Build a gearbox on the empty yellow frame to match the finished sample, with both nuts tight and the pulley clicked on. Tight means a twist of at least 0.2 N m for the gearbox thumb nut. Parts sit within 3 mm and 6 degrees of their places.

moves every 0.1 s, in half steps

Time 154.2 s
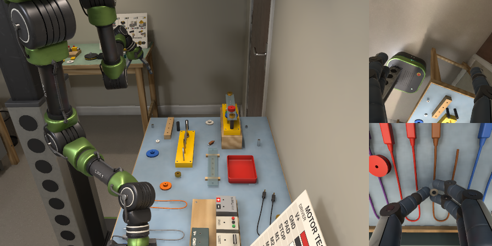C531 R465701390500600500497500600000t500492645i512511646m488505646e401634465 L428664669499600500596501526126t500575645i512426647m488426647e420633582

hold
hold
hold
R498482499
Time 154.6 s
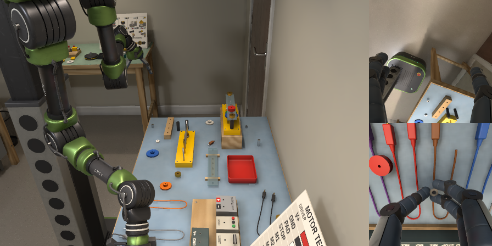C531 R465700390500600500497500600000t500492645i512511646m488505646e401633465 L428664669499600500596501526126t500575645i512426647m488426647e420633582

R500460500
R500430504
R505412513500496500500
R518414534500490500500
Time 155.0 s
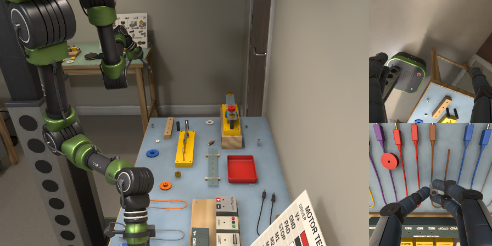C531 R466688392500600500496500600000t500492645i512511646m488505646e400633466 L428664669499600500596501526126t500575645i512426647m488426647e420633582

R533430559500482500500i500495498
R546456578502476501500t500503499i500494498
R550476588502472501500m500499500
R551488593502470501500
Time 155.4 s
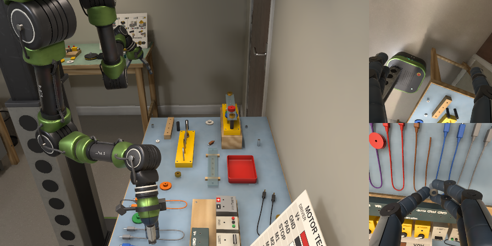C531 R473680405500600500482500598000t500492645i512511646m488505646e396633464 L428664669499600500596501526126t500575645i512426647m488426647e420633582

R552494595501470498500t500504499
R553494596503470499500
R555494597503472499500
R555494597503472499500
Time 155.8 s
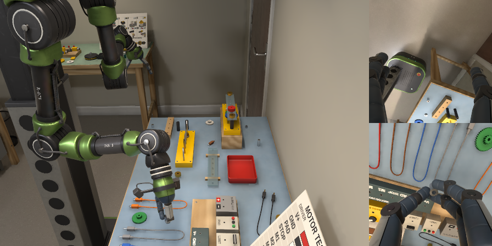C531 R483679422500600500465500594000t500492645i512511646m488505646e393633459 L428664669499600500596501526126t500575645i512426647m488426647e420633582

R553494598503470499500
R553494598503470499500
R553494598503470499500
R550492599502470501500
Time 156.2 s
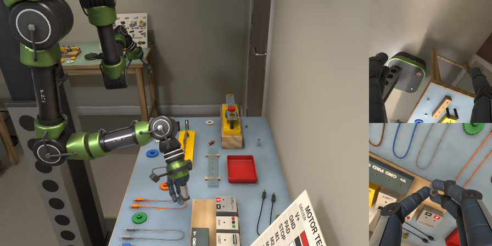C531 R492677439500600500449500586000t500492645i512511646m488505646e397633454 L428664669499600500596501526126t500575645i512426647m488426647e420633582

R545492601502470501500
R539494605503470499500
R533496607503470499500
R528498609501468498500
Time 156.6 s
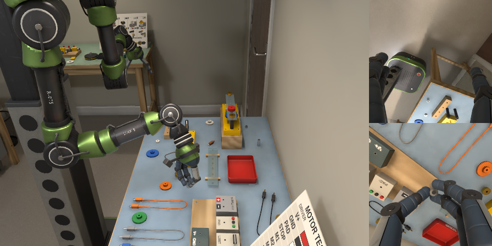C531 R499677458500600500434500575000t500492645i512511646m488505646e404634451 L428664669499600500596501526126t500575645i512426647m488426647e420633582

R523498606500468500500
R518496607502468501500i500494497
R512494606502470501500
R507494608503470499500
